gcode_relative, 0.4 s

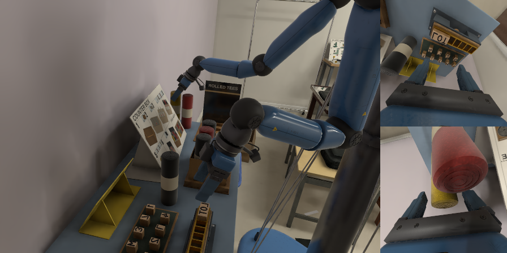R 712 -341 169, 53 4 -85, -7 100 0, 85. L 386 399 205, 37 12 -92, -31 95 0, 68. Camera 291 915 626, 23 -87 -44, -96 -28 6

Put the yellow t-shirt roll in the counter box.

T1 G91 G1 X-0.2 Y-0.4 Z-1.3 A0.0 B0.0 C0.0 S45.3
